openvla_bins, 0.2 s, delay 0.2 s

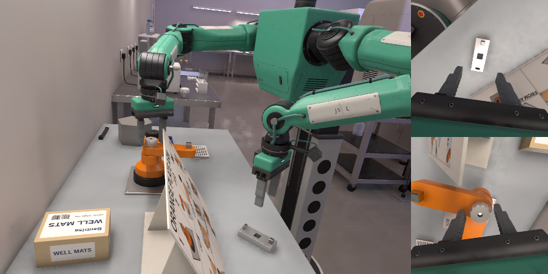R -157 7 846, -10 93 35, -85 11 -52, 51. L 154 150 740, -9 94 34, -63 21 -75, 61. Base. Camera 515, 9 -94 -34

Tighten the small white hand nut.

127 127 128 129 128 128 95 128 128 128 128 128 128 141 128 128 128
